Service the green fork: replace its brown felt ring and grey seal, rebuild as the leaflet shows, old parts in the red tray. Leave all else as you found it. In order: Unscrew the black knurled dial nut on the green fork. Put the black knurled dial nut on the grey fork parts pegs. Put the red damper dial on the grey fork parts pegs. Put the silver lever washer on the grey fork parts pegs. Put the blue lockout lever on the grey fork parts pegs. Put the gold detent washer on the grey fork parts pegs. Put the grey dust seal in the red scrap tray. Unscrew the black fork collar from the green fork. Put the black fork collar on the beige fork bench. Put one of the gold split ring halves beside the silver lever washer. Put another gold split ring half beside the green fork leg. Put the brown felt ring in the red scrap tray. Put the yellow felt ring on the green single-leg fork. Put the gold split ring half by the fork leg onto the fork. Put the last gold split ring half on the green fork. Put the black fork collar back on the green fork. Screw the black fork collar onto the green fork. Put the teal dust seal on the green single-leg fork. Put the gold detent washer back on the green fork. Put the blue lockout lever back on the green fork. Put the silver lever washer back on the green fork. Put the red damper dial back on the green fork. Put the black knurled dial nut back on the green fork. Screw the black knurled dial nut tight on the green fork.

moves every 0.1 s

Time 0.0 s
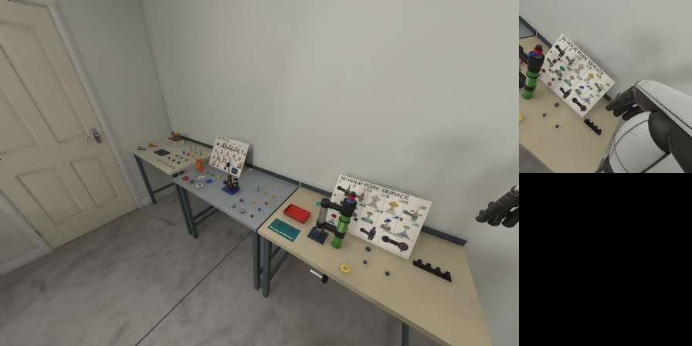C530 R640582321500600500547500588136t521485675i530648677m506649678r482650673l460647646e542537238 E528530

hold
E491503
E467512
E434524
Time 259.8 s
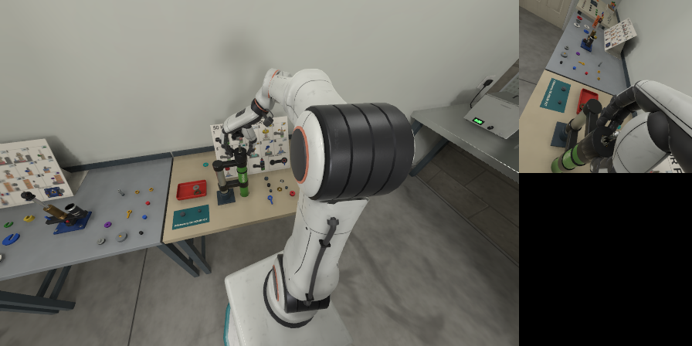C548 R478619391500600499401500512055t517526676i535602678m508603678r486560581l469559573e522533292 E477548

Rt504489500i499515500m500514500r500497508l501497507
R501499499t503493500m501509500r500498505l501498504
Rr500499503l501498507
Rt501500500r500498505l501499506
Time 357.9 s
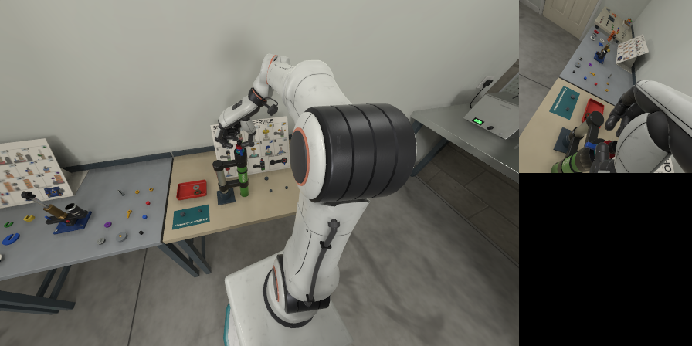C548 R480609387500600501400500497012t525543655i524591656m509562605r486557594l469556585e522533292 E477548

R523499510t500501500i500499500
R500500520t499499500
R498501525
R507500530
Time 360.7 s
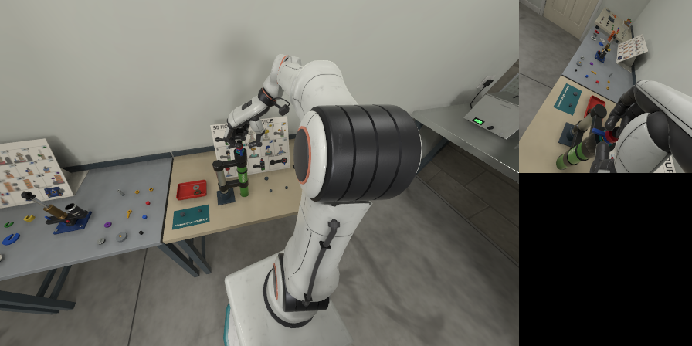C548 R485610387499600500400499497012t525543655i525591657m509562605r486557594l469556585e523533291 E477548

R493499509
R488499520
R496500526
R507500530
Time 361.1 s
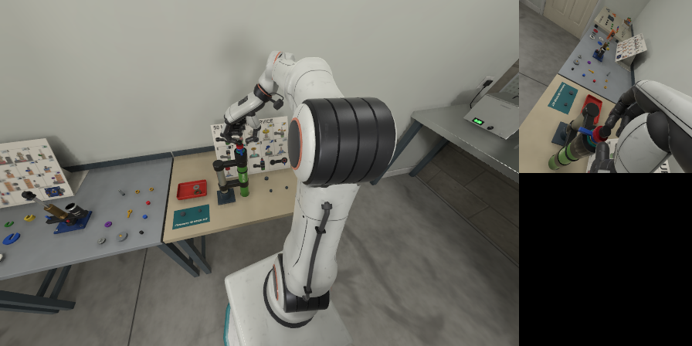C548 R482609395500600500400500496013t525543655i524594658m509562605r486557594l469556585e522534298 E477548

R490501517i500496498
R469500502
R478499487
R501499478
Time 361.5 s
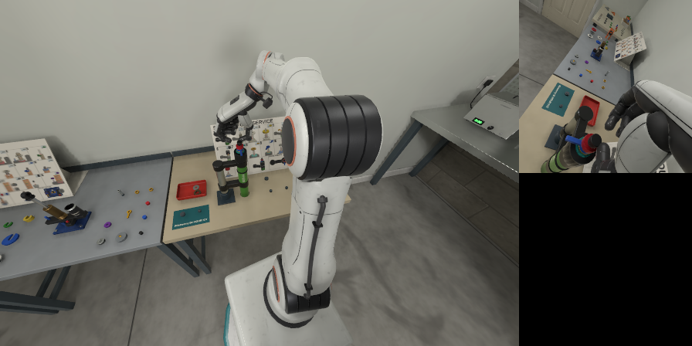C548 R475610395501600500400501496013t521542655i525591656m509562605r486557594l469556585e521535301 E477548

R503498473t501500500
R495498472t504502499
R511499481t505505498
R533499495t503506498
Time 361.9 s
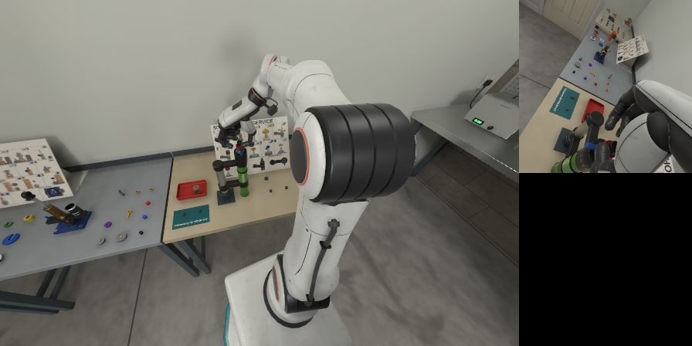C548 R480610387500600501400500497012t525543654i525591656m509562605r486557594l469556585e522533292 E477548

R524499510t500501500
R500500520
R498501525
R506499532i498503502
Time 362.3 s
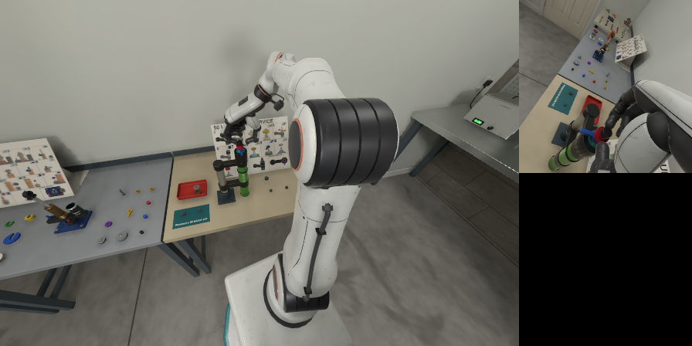C548 R482609395500600500400500496014t525543655i524594657m509562605r486557594l469556585e522534298 E477548

R490501520
R469500503
R478499487
R501499477
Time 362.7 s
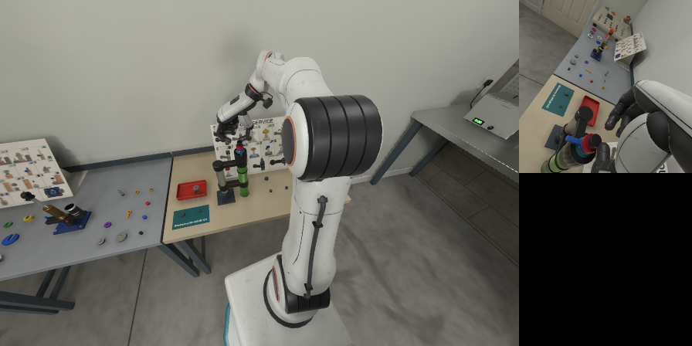C548 R475610395501600500400501496013t521543655i524591657m509562605r486557594l469556585e521535301 E477548

R503498473
R496499472
R512499482t505506499
R533499495t502506498
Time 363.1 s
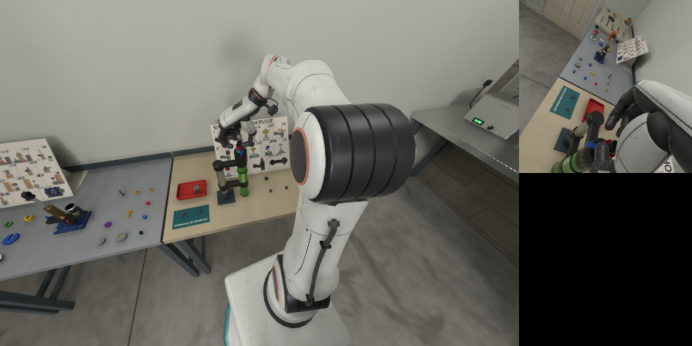C548 R480610387500600501400500497012t525543655i524591657m509562605r486557594l469556585e522533292 E477548

R523499510t500501500
R500500520
R498501525t499499500
R507500530
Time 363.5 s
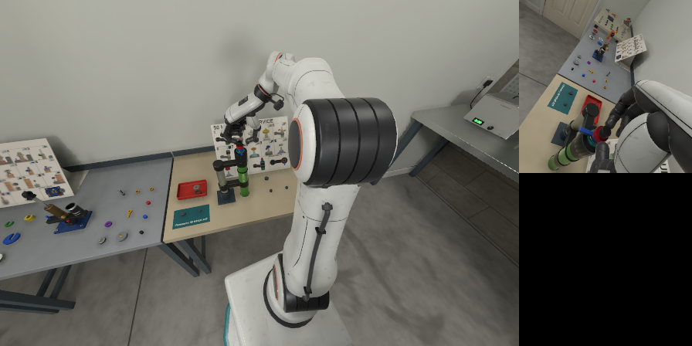C548 R482610395500600500400500496014t525543655i524594658m509562605r486557594l469556585e522534298 E477548

R490501517
R468500502
R478499487
R501498478
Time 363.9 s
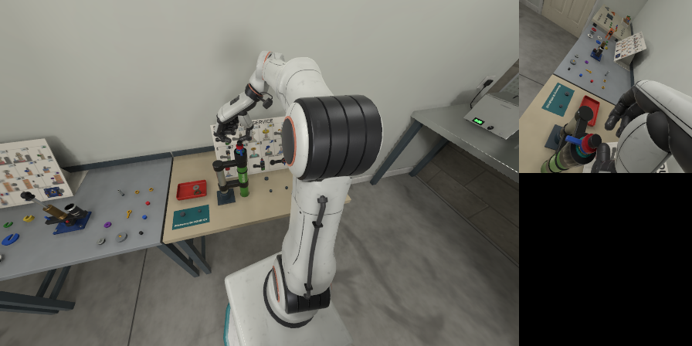C548 R475610395501600500400501496013t521542654i524591657m509562605r486557594l469556585e521535301 E477548

R504498473
R496499472t505502500
R511499482t505505499
R532499496t503506499
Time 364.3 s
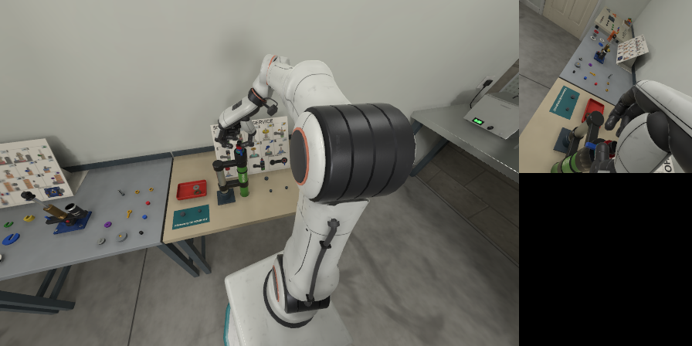C548 R480610387500600501400500497013t525543655i524591657m509562605r486557594l469556585e522533292 E477548

R524499510t500501500
R501500519
R498501525
R507500530t499499500
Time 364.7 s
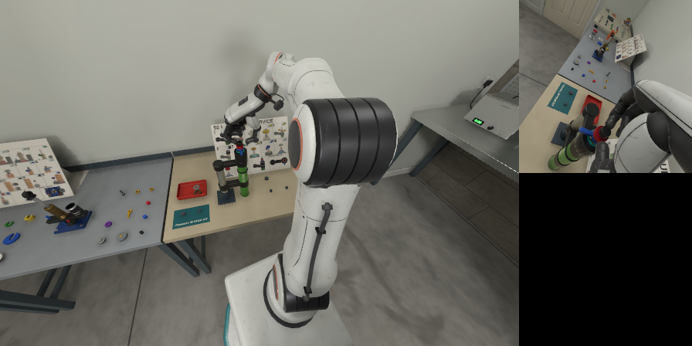C548 R482610395500600500400500496013t525543655i524594658m509562605r486557594l469556585e522534298 E477548

R490501517
R467500503i500497499
R470499497i500499500
hold
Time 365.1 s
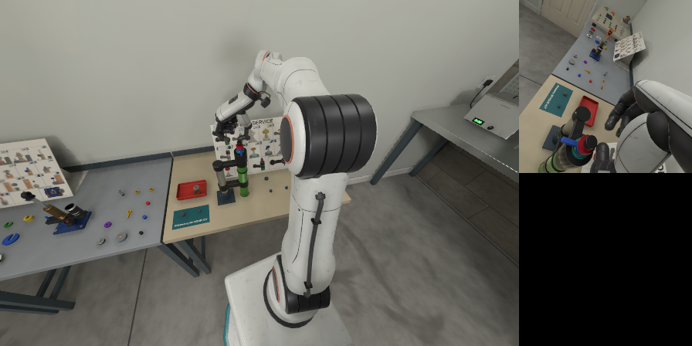C548 R473610398501600499400501497013t525543655i524591657m509562605r486557594l469556585e520536303 E477548

hold
R501499499501500501500
R502499498
R508499489
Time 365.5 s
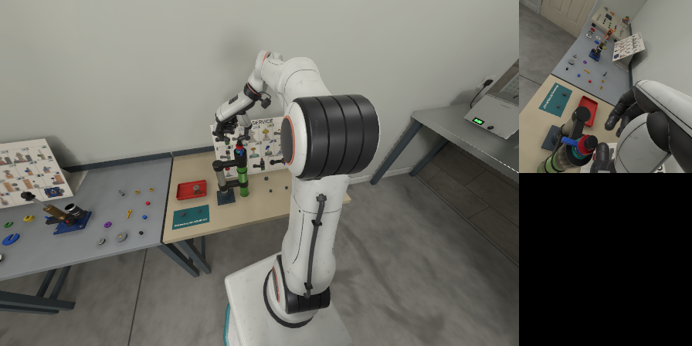C548 R474610397500600500400500497013t524543655i524591657m509562605r486557594l469556585e520535302 E477548

R513499479
R504499473
R495499473t505502499
R511499483t504505498
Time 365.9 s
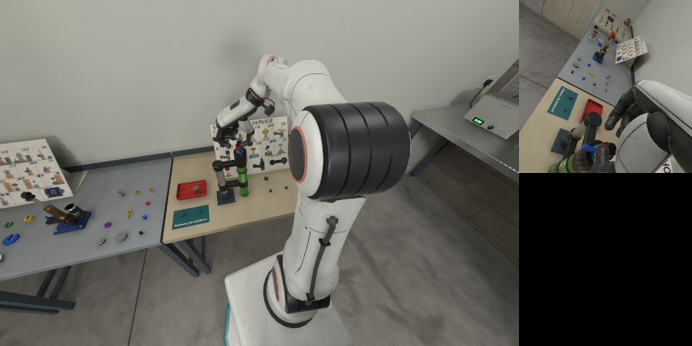C548 R475610387500600501400500496014t524541655i524591657m509562605r486557594l469556585e522533293 E477548

R532499497t502505498
R523499511t500501500
R500500520
R498501525
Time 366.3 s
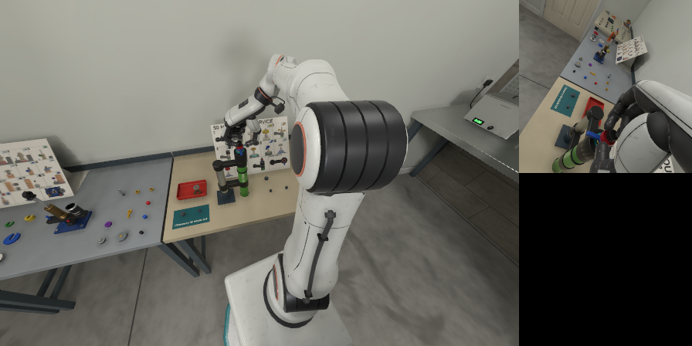C548 R481610392499600500400499496013t525543654i525592657m509562605r486557594l469556585e522534295 E477548

R507500532
R494501521
R475500506i500496498
R480499488i500499499
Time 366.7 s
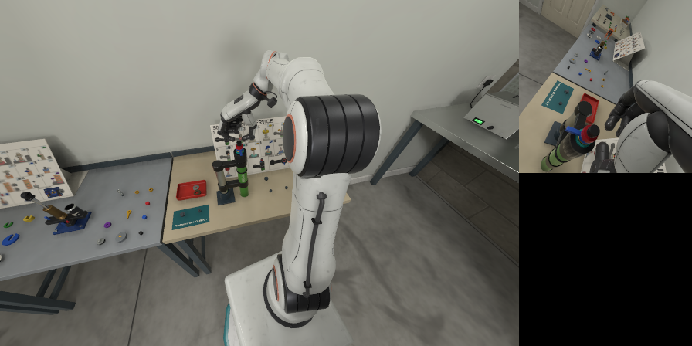C548 R476610398500600499400500496012t525543655i525590656m509562605r486557594l469556585e521536303 E477548

R495499476
R497498471
R492499472
R506499481
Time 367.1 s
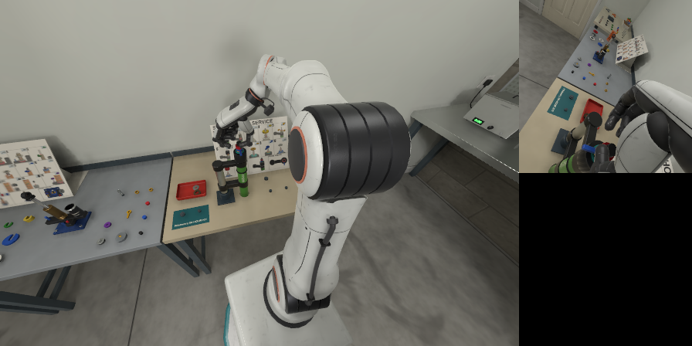C548 R475610387500600501400500496014t525542655i525591656m509562605r486557594l469556585e521533293 E477548

R526499494t501504499
R522499510t500501500
R506499523
R504501528
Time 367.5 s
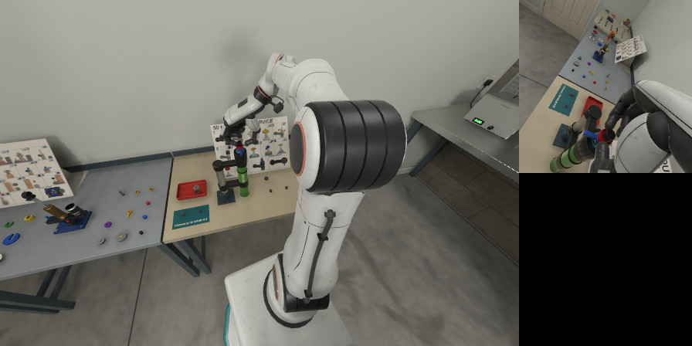C548 R481610392499600500400499496013t525543655i524593657m509562605r486557594l469556585e522534295 E477548

R509501527
R494500517
R475499505i500497499
R479499489i500499500
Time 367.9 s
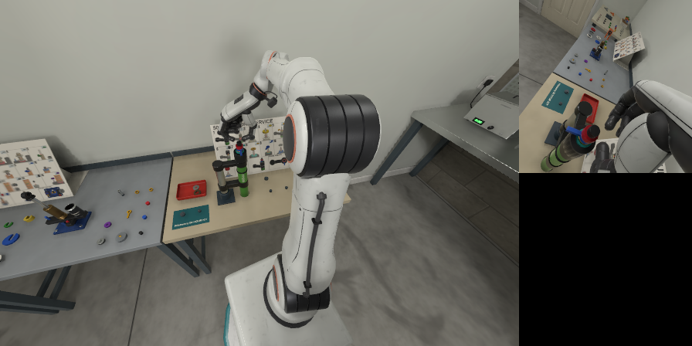C548 R476610398500600499400500496012t525543655i525591656m509562605r486557594l469556585e521536303 E477548

R495499476
R497498471
R493499472
R507499481t503505498
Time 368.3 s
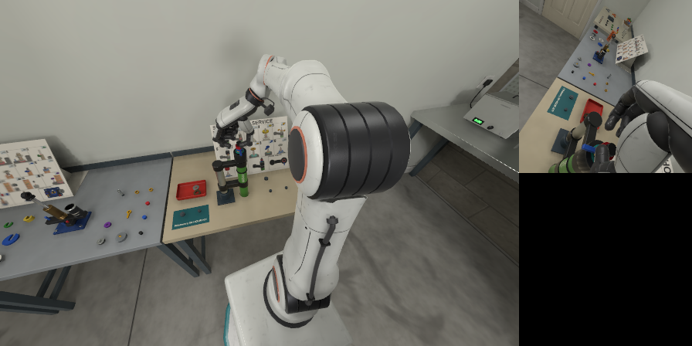C548 R475610387500600501400500496014t524542655i524591657m509562605r486557594l469556585e521533293 E477548

R526499493t501505498
R521500510t500501500
R505500523
R504500527t499499500
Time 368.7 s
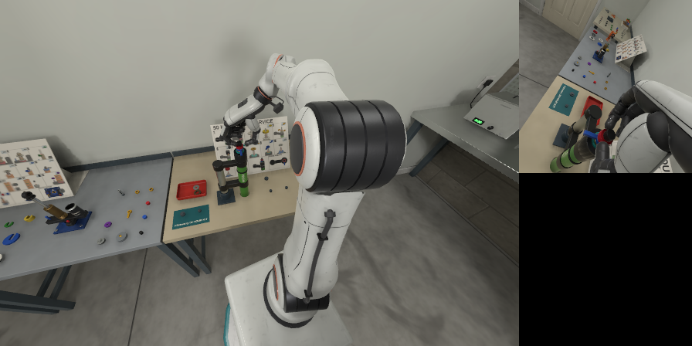C548 R481610392499600500400499496013t525544655i524593657m509562605r486557594l469556585e522534295 E477548

R510500526
R501500514t500499500
R487500500500499500500i500496498
R485499492501495500500i500499499
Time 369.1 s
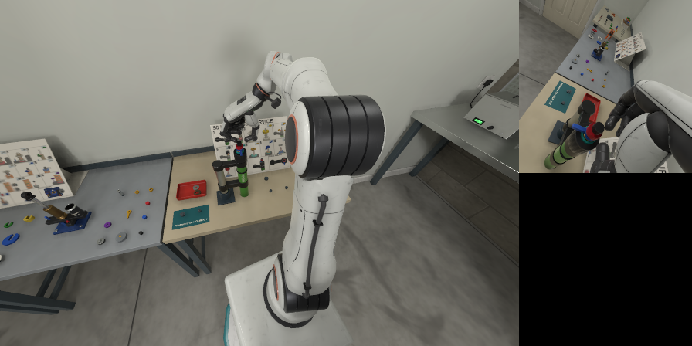C548 R479610397500600499400500495012t524542655i525590656m509562605r486557594l469556585e521535302 E477548

R494499492501490500500
R500499493501487500500i500500501
R501499493500486500500
R500499492499487500500
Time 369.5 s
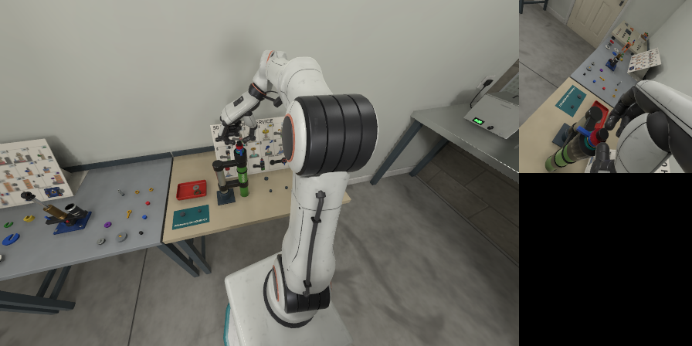C548 R479610394500600501403500476013t524543655i525591657m509562605r486557594l469556585e521536303 E477548

R500499493499488500500
R500499495
R500500498499498500500
hold
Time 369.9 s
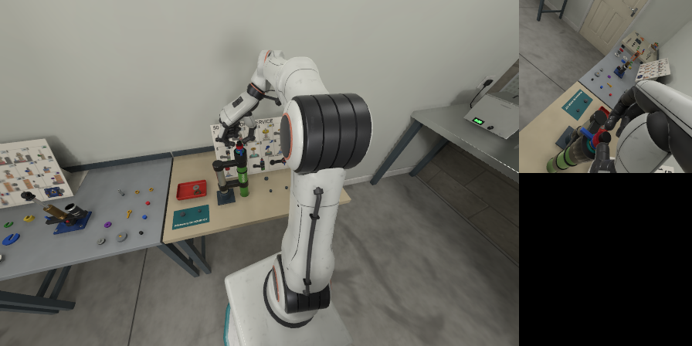C548 R478610392500600500405500467013t524543655i525591657m509562605r486557594l469556585e520536305 E477548

hold
Rt500503500i500497500
Rt500505500i501494500
R501499499
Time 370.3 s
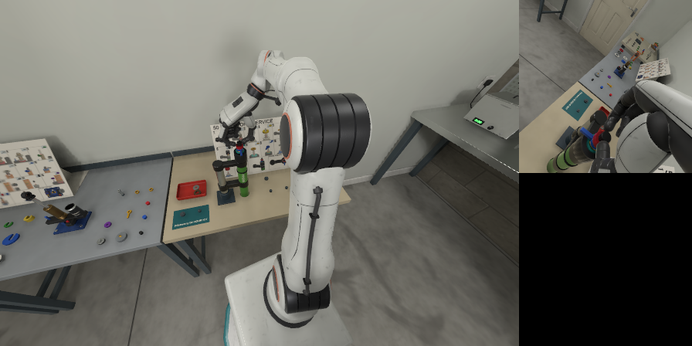C548 R478610392500600500405500468007t524546655i525587657m509562605r486557594l469556585e520537306 E477548

Rt500498500i501494499
Ri500494500
Rt500503498i500495498r500500499l501500499
Rt501515494i502487492m500500496r500500496l501500497
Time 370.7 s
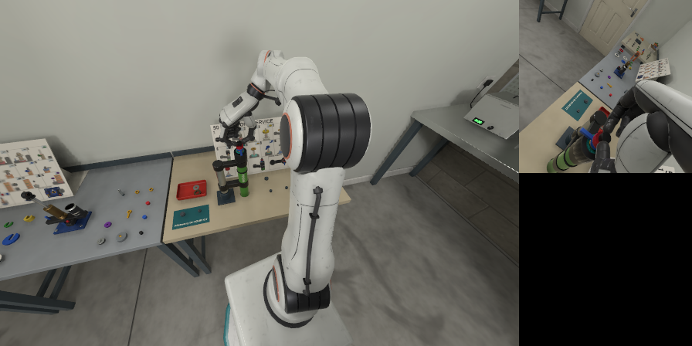C548 R478610392500600500405500468005t524546654i525583657m509562605r486557593l470556584e520537306 E477548

Rt503524489i505478486m500499495r500500496l501500496
Rt503526487i505476484m500500495r500500496l501501496
Rt503525488i505475485m500500495r500500496l501501496
Rt503521491i504479488m500500496r500500496l501501496
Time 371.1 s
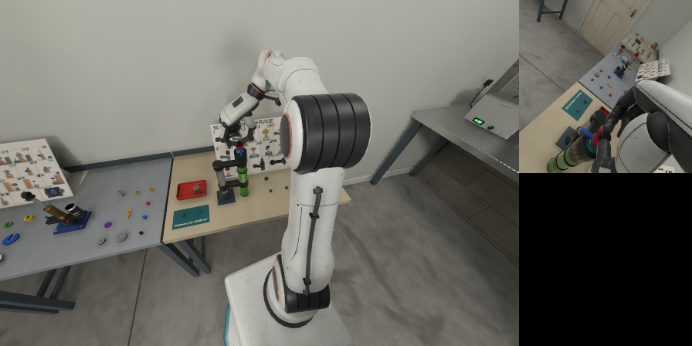C548 R478610392499600500405499468003t525548654i526582656m509562598r486557587l470557579e520537306 E477548

Rt502516493i503483491m500500496r500501496l500501497
Rm500500496r500501496l500501497
R501499498500502500500t502520491i502479488m500500496r499501496l500501497
R501499498500515500500t503522489i503477486m500500496r499501496l500501497
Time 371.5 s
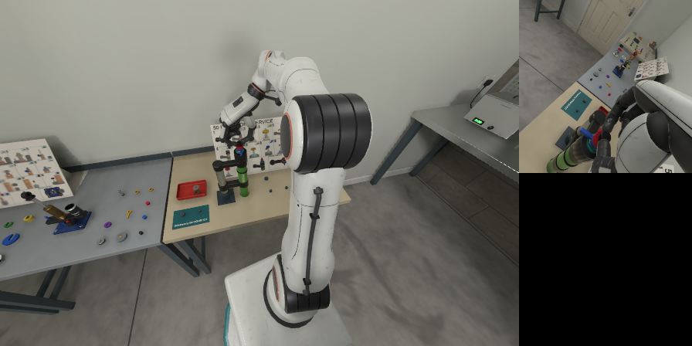C548 R478610392499600499404499472003t524548654i527582657m509562593r486558582l470558575e520537305 E477548

R501499499501528500500i503477486m500501496l500501497
R501499500501535500500r500502498l500501498
R502498500501534500500t505525487i505475484m500502498l500501499
R501498500501521500500t506527486i505474483r500502499
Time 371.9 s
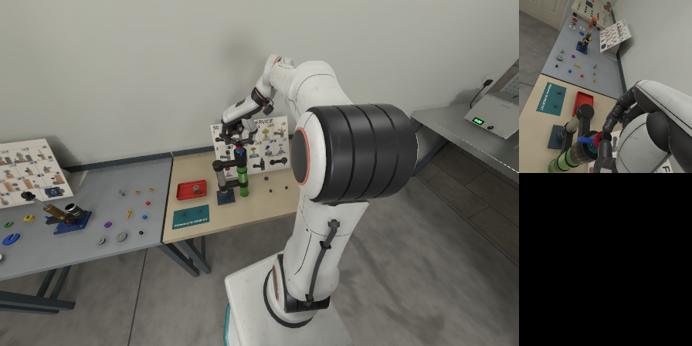C548 R479610392499600499402500519003t522548654i527582657m509564589r486560580l469560572e522533292 E477548

R501499500502507500500r499502499
hold
hold
R501499500500515499500
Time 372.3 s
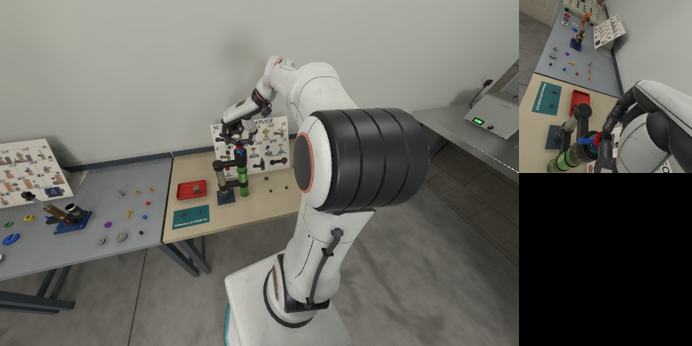C548 R479610392499600500403499524004t521548654i527582657m509564588r485561579l469560572e522533288 E477548

R502499500500529499500
R502498500501534500500
R502498500501532500500
R502498501502520499500t511526486
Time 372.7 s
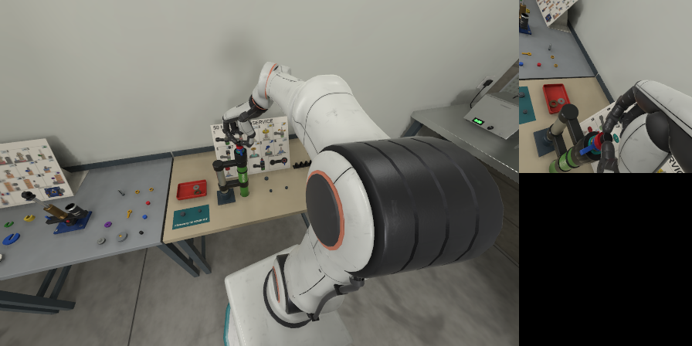C548 R479610392499600499424500564003t516549654i527582657m509564588r485561579l469560572e524532275 E477548

R503498502502508499500
R503498502t514527486i504475484
hold
R501500500500500500500
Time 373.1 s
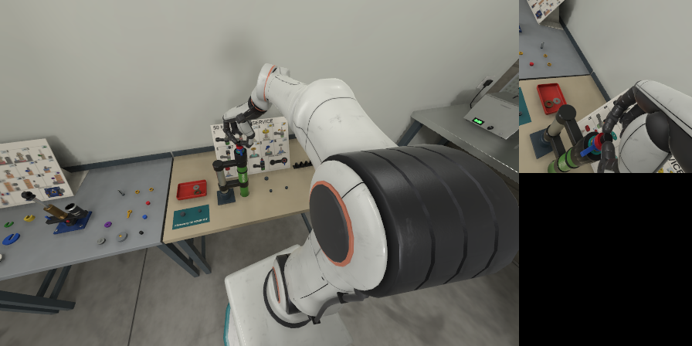C548 R479610392499600500425499566003t516549654i527582657m509564588r485561579l469560572e524532273 E477548

Rt515527485
hold
hold
R501500500500500500500
Rt516527486
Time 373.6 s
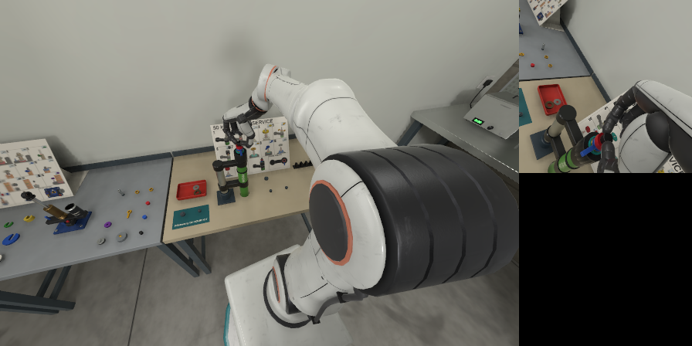C548 R479610392497600500424498565003t517549654i527582657m509564588r485561579l469560572e524532273 E477548

hold
hold
hold
Rt510523488i504479487
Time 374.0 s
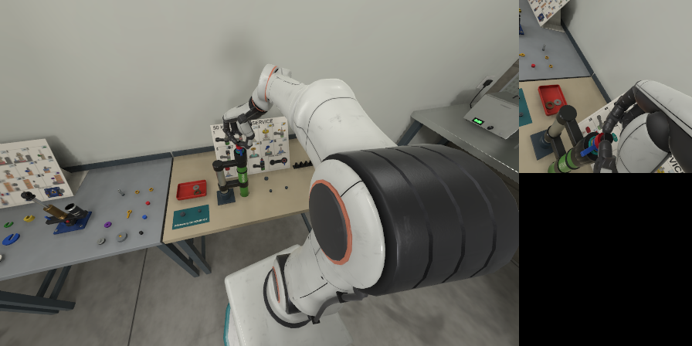C548 R479610392497600500424498565004t522548654i526582657m509564588r485561579l469560572e524532273 E477548

Rt504509496i501491496
Rt500499500i501500500
Ri501501500
Rt499498500i500502500
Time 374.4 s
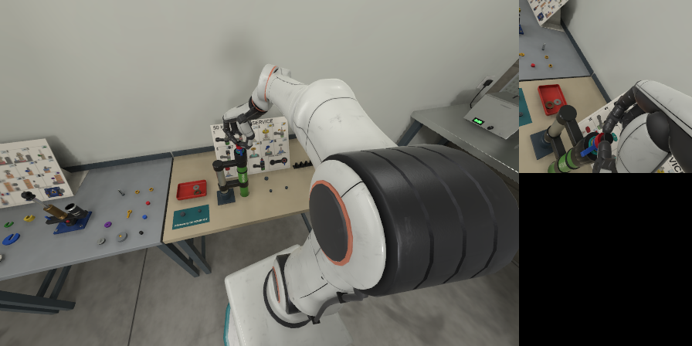C548 R479610392498600500424498565006t522546654i526583657m509564588r485561579l469560572e524532273 E477548

Rt500498500i500503500
R500499500t500495500i499506500m500499502r500499501l500499501
Rt500490500i498512499m500499508r500498506l501497504
Rt500487503i498515499m500497510r500498505l502496506
